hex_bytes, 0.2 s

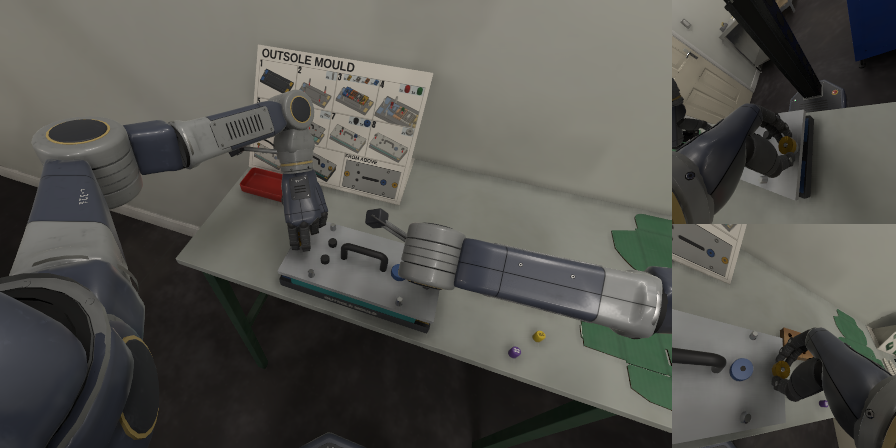R 178 528 312, 0 100 1, 69 0 72, 20, tips 16 28 124, 24 63 125, 6 64 125, -10 43 56, -22 42 51. L -73 528 403, 1 100 0, -20 0 98, 20, tips 14 -29 124, 24 -65 125, 6 -64 125, -10 -43 56, -22 -42 51. Base. Camera 604, 0 77 64, 100 0 0

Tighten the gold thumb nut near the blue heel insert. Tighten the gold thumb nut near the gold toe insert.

800800800800800800EAE8016E386680A88682780489B840800800800800800800800800800800800800EC37DA92786681C766833800764841800800800800800800800800800
